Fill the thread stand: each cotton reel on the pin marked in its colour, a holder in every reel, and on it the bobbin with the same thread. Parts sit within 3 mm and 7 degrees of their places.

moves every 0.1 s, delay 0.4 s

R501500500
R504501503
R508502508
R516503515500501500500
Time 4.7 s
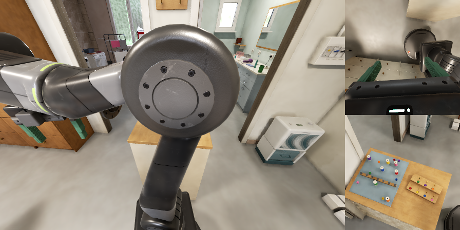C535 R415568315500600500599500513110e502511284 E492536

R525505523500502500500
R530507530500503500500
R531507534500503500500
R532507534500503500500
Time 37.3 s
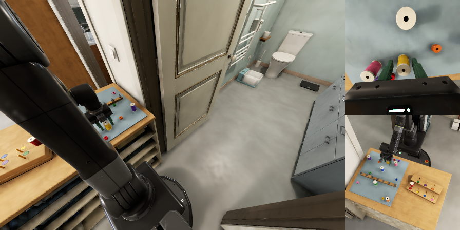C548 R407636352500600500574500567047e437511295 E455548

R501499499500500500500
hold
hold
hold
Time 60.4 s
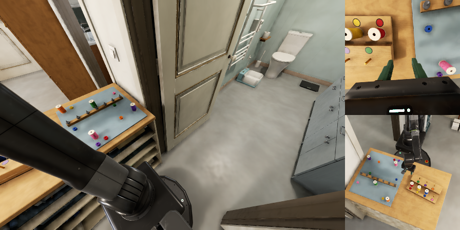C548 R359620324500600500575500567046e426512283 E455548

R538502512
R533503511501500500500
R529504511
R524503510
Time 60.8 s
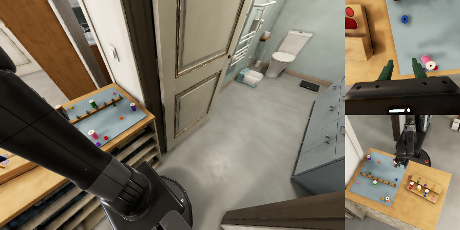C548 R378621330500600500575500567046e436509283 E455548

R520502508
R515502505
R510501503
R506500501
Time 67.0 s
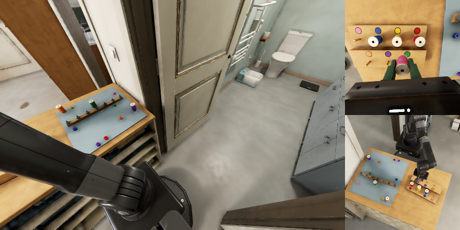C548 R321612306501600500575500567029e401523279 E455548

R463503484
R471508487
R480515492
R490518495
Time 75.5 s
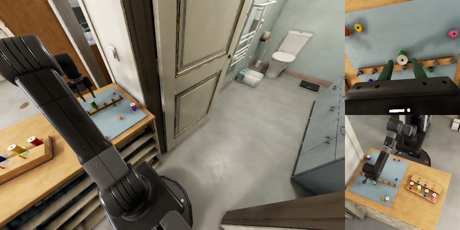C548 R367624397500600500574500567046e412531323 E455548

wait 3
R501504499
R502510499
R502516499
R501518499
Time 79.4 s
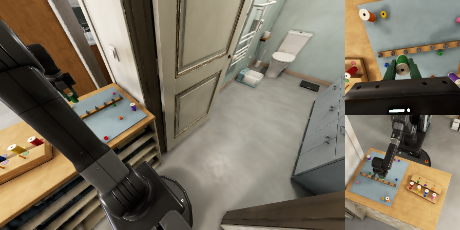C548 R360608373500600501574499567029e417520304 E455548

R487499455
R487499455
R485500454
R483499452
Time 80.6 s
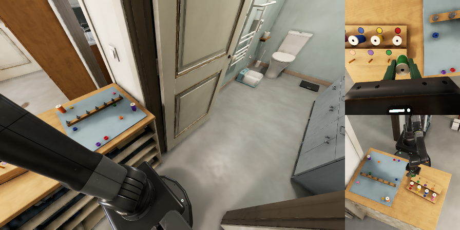C548 R339608314500600501574499567029e417514280 E455548

R499512495
R501508499
R502504501
hold
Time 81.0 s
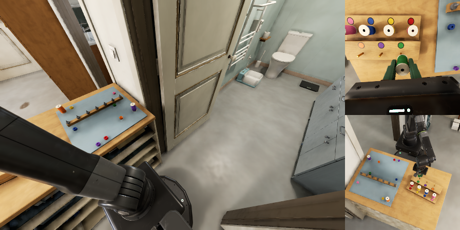C548 R335612304500600501574499567029e415515278 E455548

hold
R501499500
hold
hold
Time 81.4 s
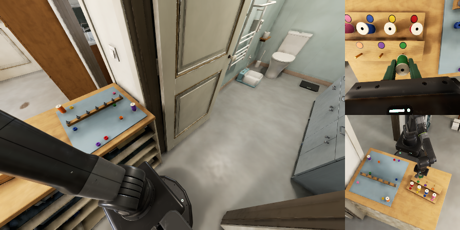C548 R335615304500600500574500567029e414516278 E455548

hold
R502499501
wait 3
R501500500
R501501501
hold
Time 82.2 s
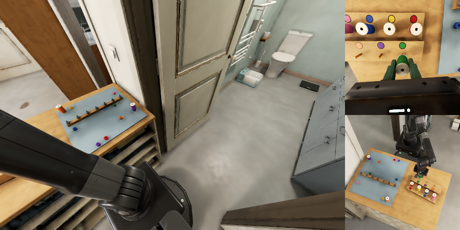C548 R335615304500600500574500567029e414516278 E455548

R502501500
R502501500
R501502500
R501503500
R501504500
R501504500
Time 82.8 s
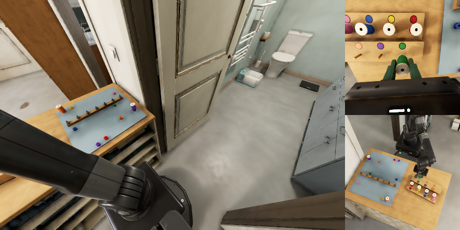C548 R335616304500600500574499567029e414516278 E455548

R501505500
R501506500
R501507501500500501500
R502508501
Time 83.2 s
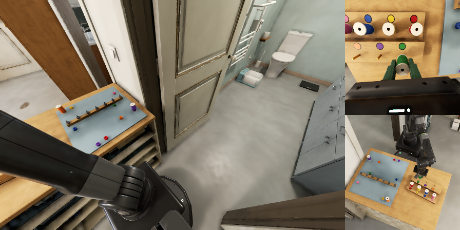C548 R335618304500600500574500567029e413516278 E455548

R502508500
R502507500
R501505501
R501503501
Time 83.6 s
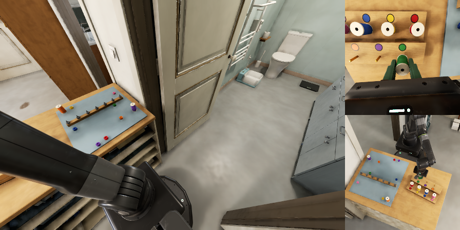C548 R335621304500600500574500567029e412517278 E455548

R501502501
hold
hold
hold
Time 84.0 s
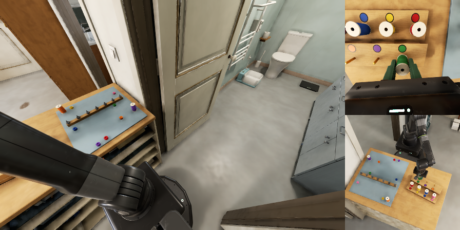C548 R335624304500600500574500567029e410518278 E455548

R501499500500500500515
hold
hold
hold
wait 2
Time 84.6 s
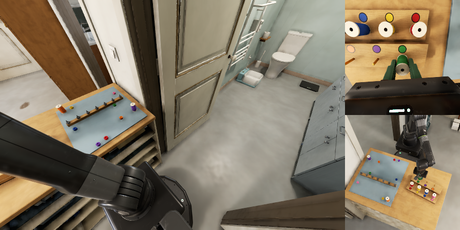C548 R335624304500600500574500567029e410518278 E455548

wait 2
R502492500
R502484500500500500505
R501475500
R503470501
R513472510
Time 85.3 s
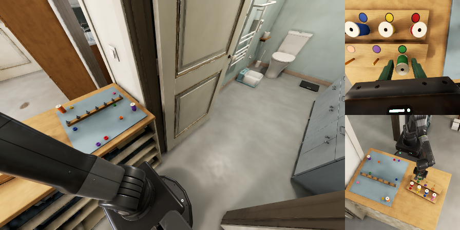C548 R335623304500600500574500567044e411517278 E455548

R525479520500501500504
R532490526501506500497
R533500529502512500500
R533504529502516500500
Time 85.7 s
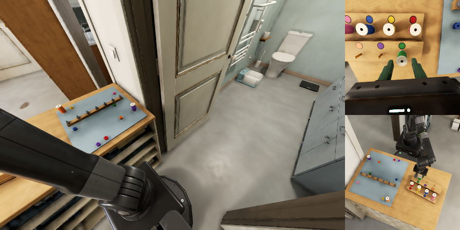C548 R337612306500600500574500567049e417515278 E455548

R533504528502517500500
R534503527503517500500
R534504527503517500500
R534503528503517500500
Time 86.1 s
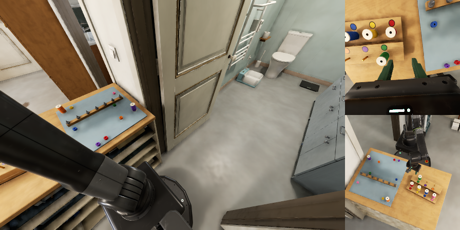C548 R352611319500600502586499552046e426511281 E455548

R535503528503516500500
R533503528503516500500
R531503528502517500500
R531505529502517500500
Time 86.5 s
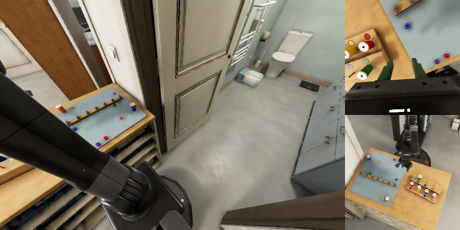C548 R367613331501600506596498528046e433510282 E455548

R533506529503516500500
R534505527503516500500
R532502526503517500500
R533502526503517500500
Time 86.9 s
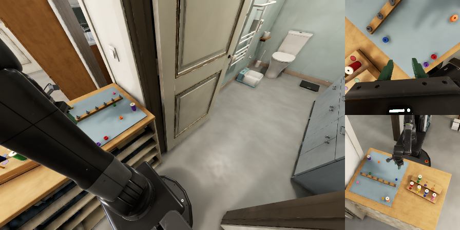C548 R380615343502600509600498504046e437509284 E455548

R533503526503517500500
R534504526503516500500
R534506527503516499500
R533506527503517499500
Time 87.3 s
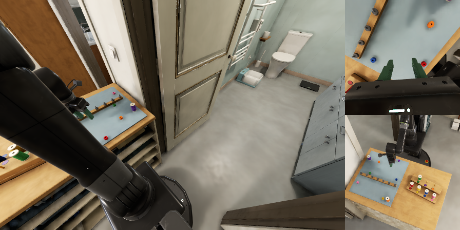C548 R393616354504599512598498481046e440509287 E455548

R531506528502516500500
R532506528502512500500
R533506528502508500500
R534504527501504500500
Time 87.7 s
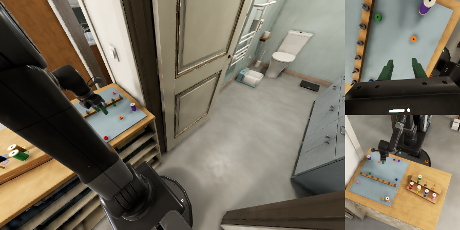C548 R407619365507599514591499458046e441509291 E455548

R534503526
R530503524
R525502521
R520502517
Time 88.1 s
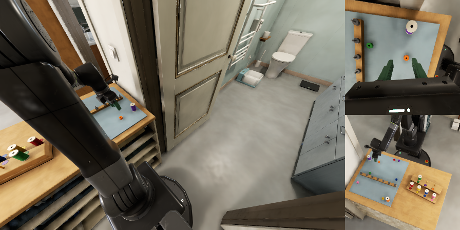C548 R421621377509599514584501446046e442510298 E455548

R516501513
R512501509
R509502506
R505501503
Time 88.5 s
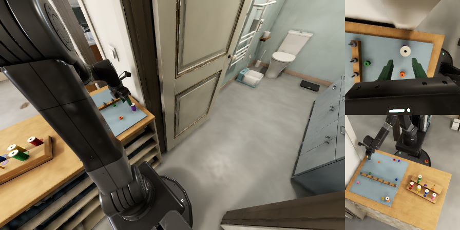C548 R432622387508599514584501446046e443512304 E455548

hold
hold
hold
hold
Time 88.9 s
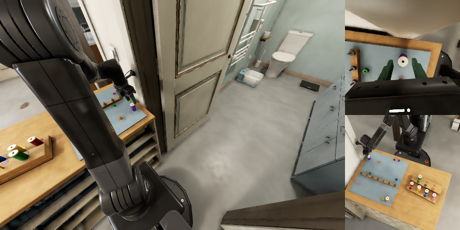C548 R436623390509599514584500446046e444513307 E455548

hold
R499500498
hold
R499499498
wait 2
R501505499
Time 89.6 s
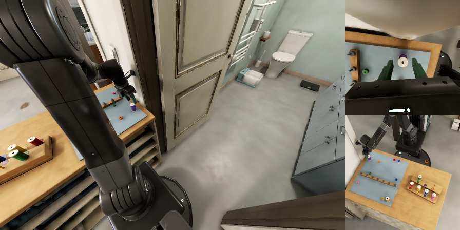C548 R436623390509599514584500446046e444513307 E455548

R501511499
R500516500500501500500
R500518500
R500519500
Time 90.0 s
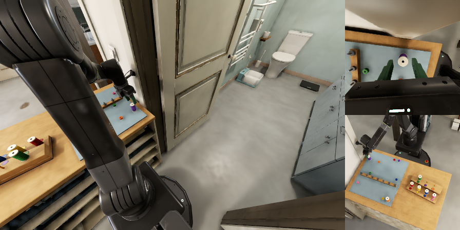C548 R436624390509599514584500446046e444513307 E455548

R500517499501500499500
R500513499
R500508499
R501504499
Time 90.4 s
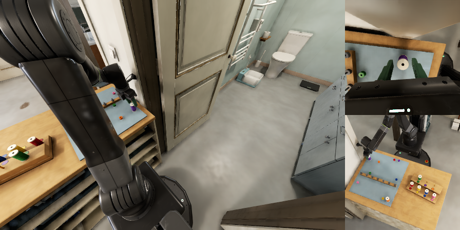C548 R436631390509599514584500445046e442515312 E455548

hold
hold
R500499499500500500460
R500499499500500500460
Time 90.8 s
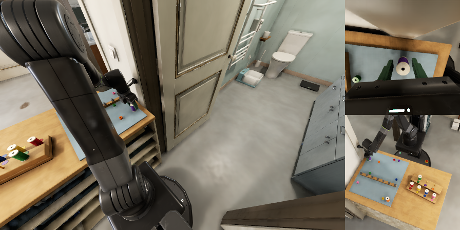C548 R436636390510598515584500445046e441516314 E455548

R500499499500500500460
R500499499500500500461
hold
hold
hold
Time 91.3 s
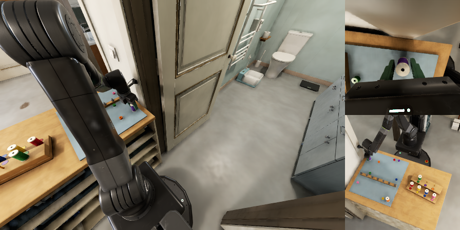C548 R436636390510598515584500445030e441516314 E455548

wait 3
R501492499
R501483499
R501474498
R500466498
R499459498
R497456496
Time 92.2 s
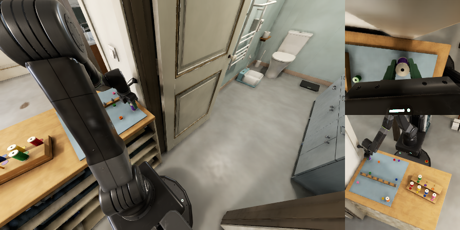C548 R437631390510598515584500445029e442515312 E455548

R488459490
R478465482
R469478474
R464490469
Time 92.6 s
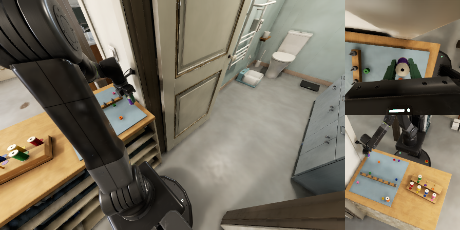C548 R436616389510598515584500445029e445511303 E455548

R462497467500498501500
R463499467500495501500
R464501467499490501500
R464502467499486500500
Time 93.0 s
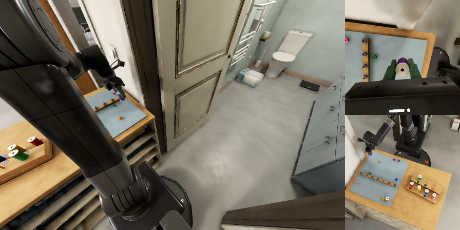C548 R424606380510598515584500445029e446509293 E455548

R464501467500483500500
R464499467500483501500
R464498468499483501500
R463499469499483501500
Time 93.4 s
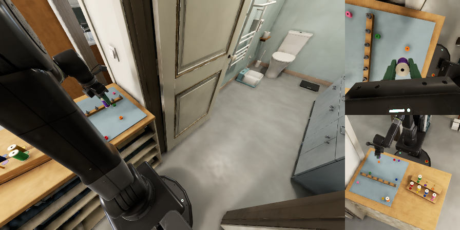C548 R408606366508598516590500457029e446508286 E455548

R461499469499482501500
R460498469500482500500
R460499469500483500500
R461501468499483501500
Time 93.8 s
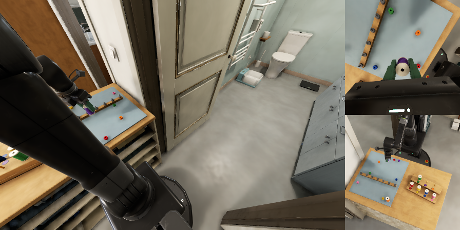C548 R392606352504598518598500481029e446507281 E455548

R461502469499483501500
R461501470500482501500
R461501469500482500500
R461500468499483500500
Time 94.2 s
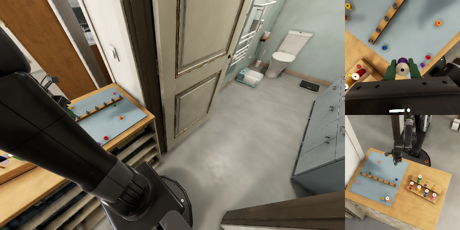C548 R375605339499598518600500507029e443507279 E455548

R461500468499483501500
R462500469500483501500
R462501470500483501500
R462502471499483500500
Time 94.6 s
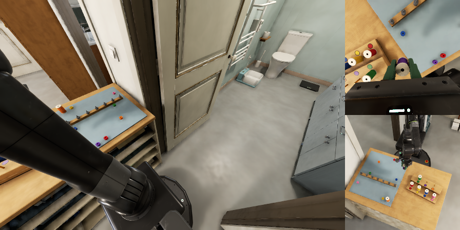C548 R358606325495598517595499532029e436508278 E455548

R463501469499483500500
R464501468500485501500
R467500470500491501500
R470500474
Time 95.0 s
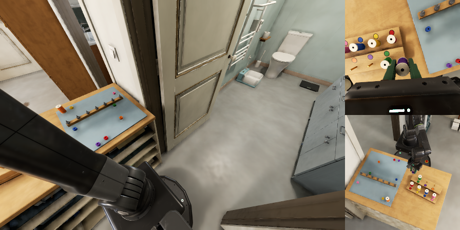C548 R342606312491598515583499555029e427511277 E455548

R475505479
R480511483
R488516490
R494517495
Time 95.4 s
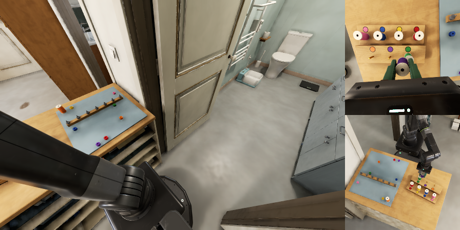C548 R327607299488598514575500566029e417514273 E455548

R499514499
R501509500
hold
R501500501500499500500
